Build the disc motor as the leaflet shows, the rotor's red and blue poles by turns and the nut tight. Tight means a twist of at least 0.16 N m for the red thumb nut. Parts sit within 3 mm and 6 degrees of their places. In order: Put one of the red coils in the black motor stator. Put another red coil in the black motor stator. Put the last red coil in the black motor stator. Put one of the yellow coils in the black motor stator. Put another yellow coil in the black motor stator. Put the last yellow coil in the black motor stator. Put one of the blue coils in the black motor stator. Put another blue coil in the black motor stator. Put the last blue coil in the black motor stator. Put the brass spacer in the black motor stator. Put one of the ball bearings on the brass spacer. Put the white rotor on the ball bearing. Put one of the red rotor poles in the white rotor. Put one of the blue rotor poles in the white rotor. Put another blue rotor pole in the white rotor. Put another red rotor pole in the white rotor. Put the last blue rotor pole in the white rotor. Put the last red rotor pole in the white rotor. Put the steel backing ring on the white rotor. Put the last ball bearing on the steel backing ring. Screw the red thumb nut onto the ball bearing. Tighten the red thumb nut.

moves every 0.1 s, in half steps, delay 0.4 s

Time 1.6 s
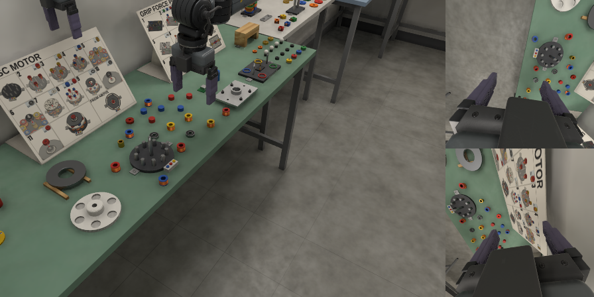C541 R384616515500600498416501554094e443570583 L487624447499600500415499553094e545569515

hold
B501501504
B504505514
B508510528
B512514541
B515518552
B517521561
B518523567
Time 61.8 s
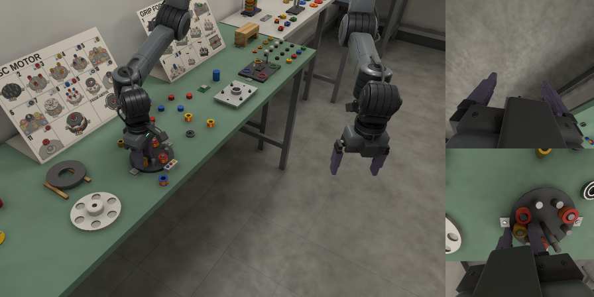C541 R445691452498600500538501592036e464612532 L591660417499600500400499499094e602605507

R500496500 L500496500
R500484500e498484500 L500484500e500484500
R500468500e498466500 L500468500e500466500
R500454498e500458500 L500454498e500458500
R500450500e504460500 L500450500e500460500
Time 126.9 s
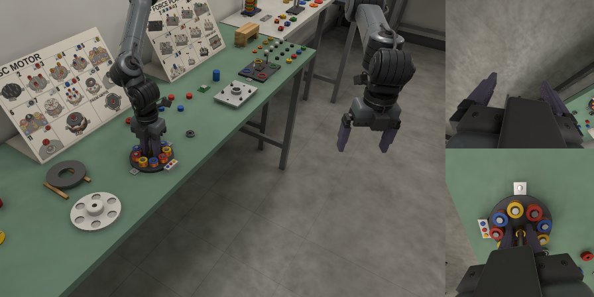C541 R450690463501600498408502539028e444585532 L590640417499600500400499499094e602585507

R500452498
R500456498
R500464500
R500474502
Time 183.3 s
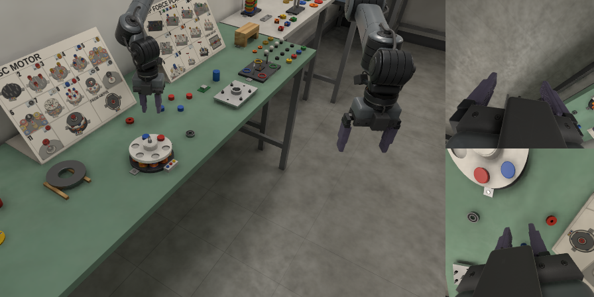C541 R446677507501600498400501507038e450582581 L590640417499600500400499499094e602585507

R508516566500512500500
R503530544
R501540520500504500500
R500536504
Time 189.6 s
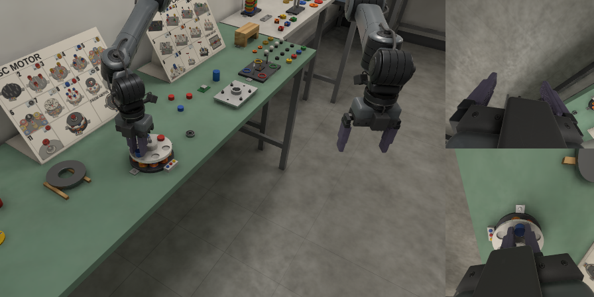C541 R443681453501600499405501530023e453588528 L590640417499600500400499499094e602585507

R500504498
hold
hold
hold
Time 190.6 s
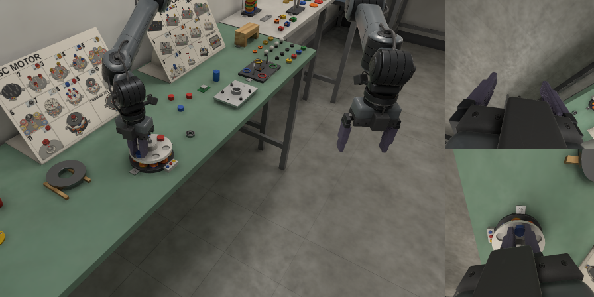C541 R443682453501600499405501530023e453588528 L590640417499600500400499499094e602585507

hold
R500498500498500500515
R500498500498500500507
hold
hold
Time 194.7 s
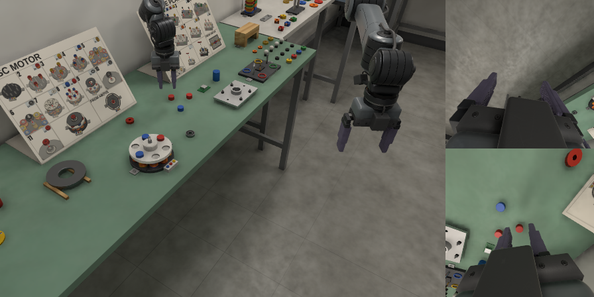C541 R455678544502600499401502489038e449561608 L590640417499600500400499499094e602585507

R498514500
R500504498
hold
R500500500
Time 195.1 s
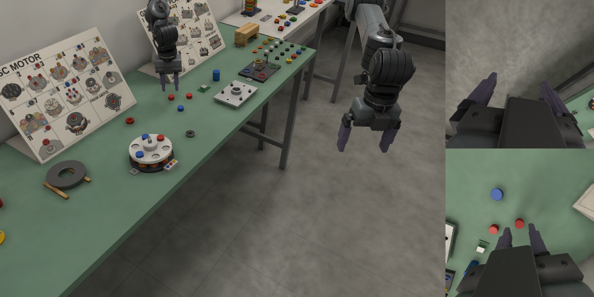C541 R455685548502600499401502487038e449563607 L591640417499600500400499499094e602585507

hold
R500506502
R502512502
R504518504
R504520504
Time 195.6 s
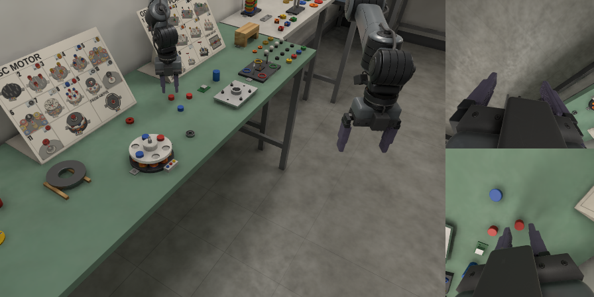C541 R455686548502600499401502487038e449563606 L590640417499600500400499499094e602585507

R502520502
R500518500
R500514502
R500510500
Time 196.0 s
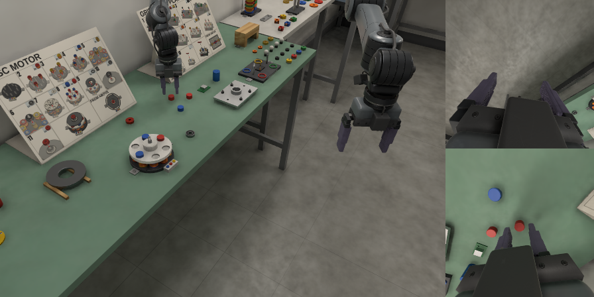C541 R456689549502600499401502487038e450565605 L590640417499600500400499499094e602585507

R500506500
hold
hold
R500500500500500500481
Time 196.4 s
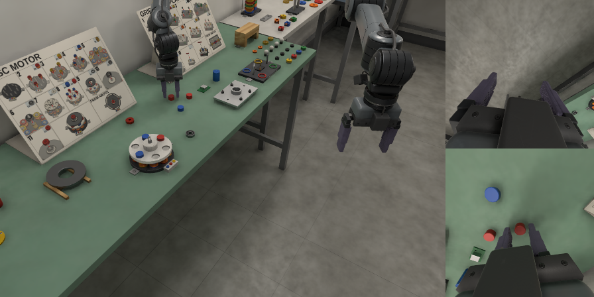C541 R456693549502600499401502487038e451567604 L590640417499600500400499499094e602585507

hold
hold
hold
hold
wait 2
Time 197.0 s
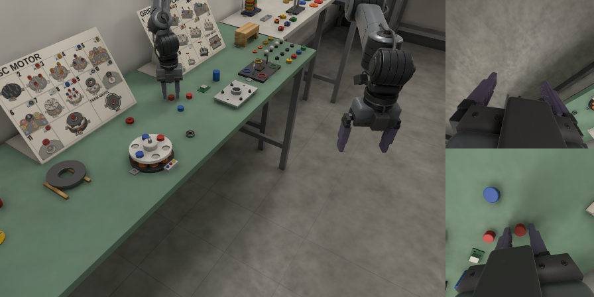C541 R456693549502600499401502487038e451567604 L590640417499600500400499499094e602585507

hold
R500500500500500500495
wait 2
R500484500
R502466498
R502452492
R501444478
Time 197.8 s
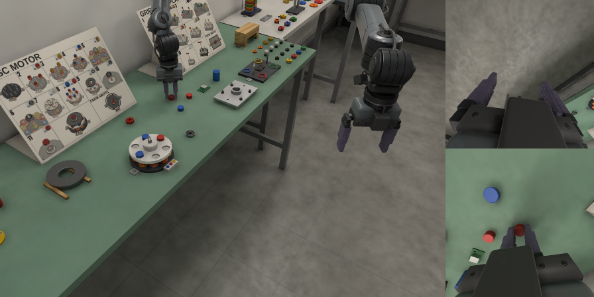C541 R456693549502600499401502487023e451567604 L590640417499600500400499499094e602585507

R499450452
R498464430500498500500
R497474416
R497478416500498500500
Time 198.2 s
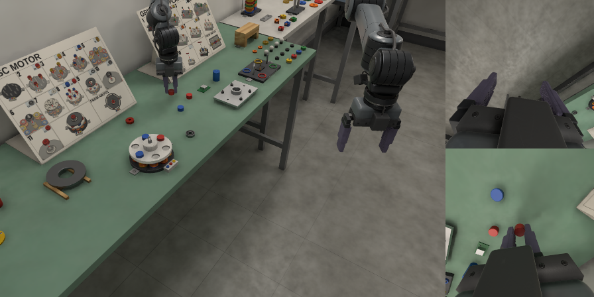C541 R456683547502600499401501487023e449563607 L590640417499600500400499499094e602585507

R495476416
R497474416500498500500
R499472416
R501472416500498500500
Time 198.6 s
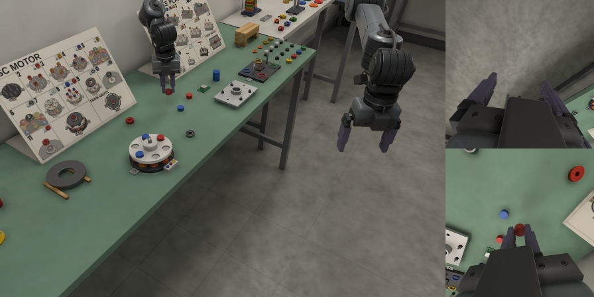C541 R455676530501600499401501486023e449569600 L590640417499600499400499499094e602585507

R501478416
R501486418502498500500
R503492416
R503496414500498500500
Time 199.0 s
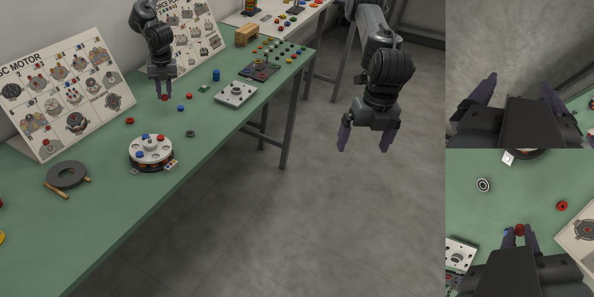C541 R455670511501600498401501484023e450580587 L590640417499600499400499499094e602585507

R502498410500496500500
R500498408
R500500410500498500500
R499502414500498500500
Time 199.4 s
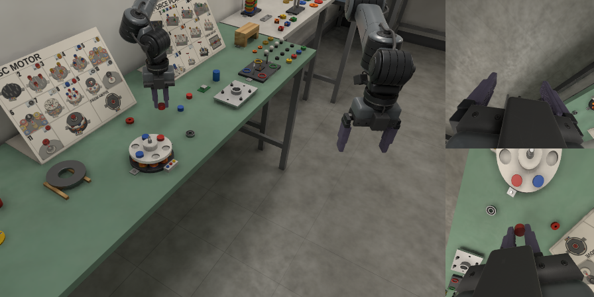C541 R455668492502600499401501483023e453588568 L591640417499600499400499499094e602585507

R499502416500496500500
R499504416
R499514422498498500500
R500524436498498500500
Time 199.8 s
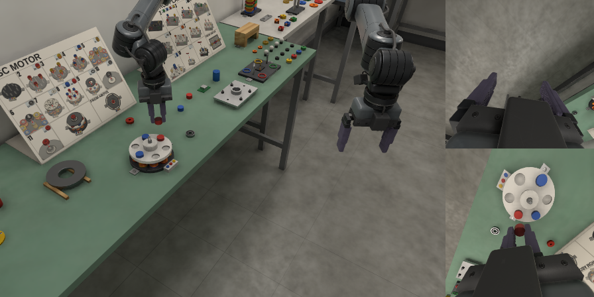C541 R455668472502600499402502481023e453591548 L591640417499600499400499499094e602585507

R502536464
R501542488
R500538500
R500528500
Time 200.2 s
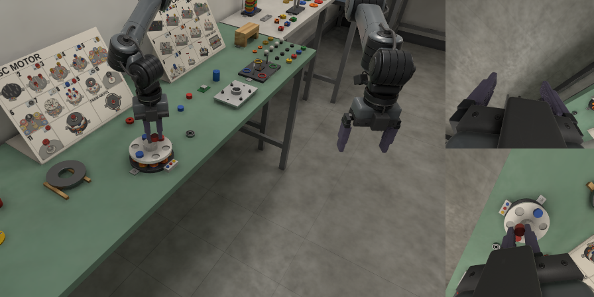C541 R455672455502600499402502479023e453588531 L590640417499600499400499499094e602585507

R500514498
hold
R500500502
hold
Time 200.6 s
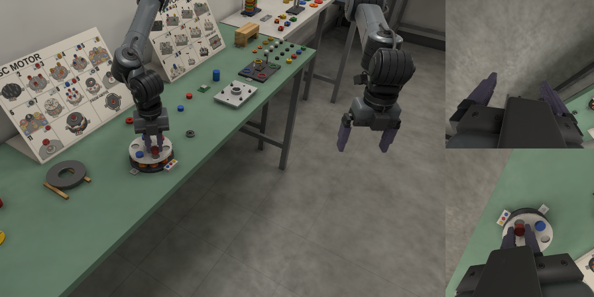C541 R455680453502600499402502479023e452588529 L590640417499600500400499499094e602585507

hold
hold
R502504496
R502508494
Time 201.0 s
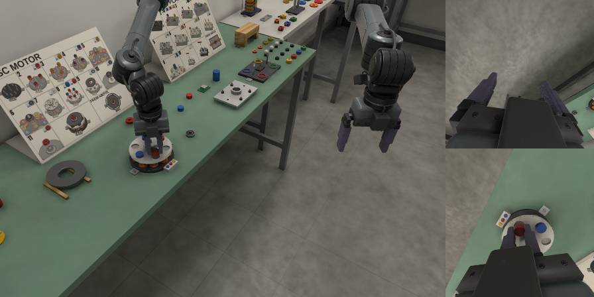C541 R455680453502600499402501479023e452588529 L590640417499600500400499499094e602585507

R502506494
R500504498
R500504500
R500504502
R500504500
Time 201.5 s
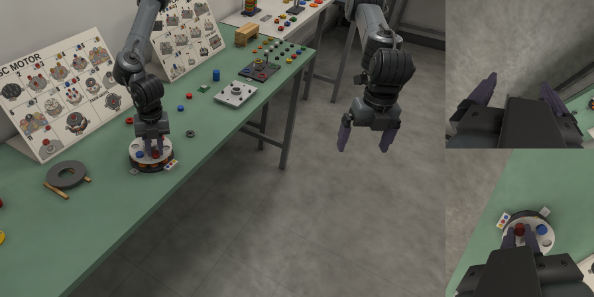C541 R455681452502600499402502479023e452587528 L590640417499600500400499499094e602585507

R500506500
hold
hold
hold
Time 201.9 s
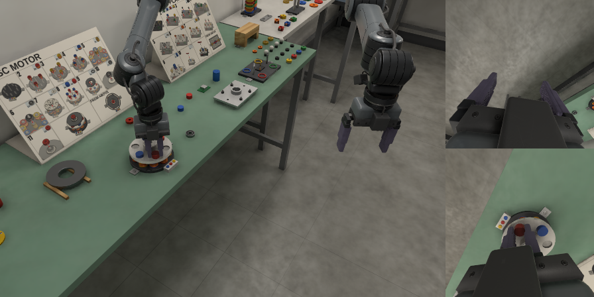C541 R455682453502600499402501479023e452587527 L590640417499600500400499499094e602585507

R500502500
R502504500
R502504500
R500504500
hold
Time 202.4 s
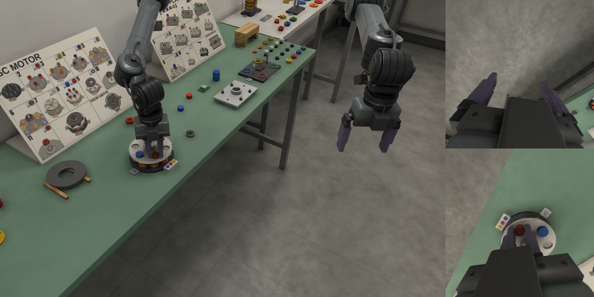C541 R455683453502600499402501479023e452587527 L590640417499600500400499499094e602585507

hold
R502504500
hold
R502500500
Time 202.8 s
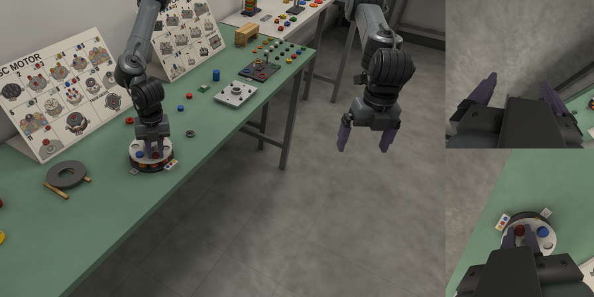C541 R455683453502600499402501479023e452587527 L590640417499600500400499499094e602585507

R502500500500500500514
R500500500500500500507
hold
hold
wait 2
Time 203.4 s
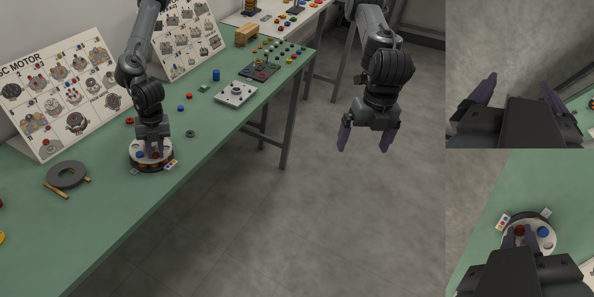C541 R455683453502600499402501479023e452587527 L590640417499600500400499499094e602585507

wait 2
R500496500
R502486498
R502476500
R502466502
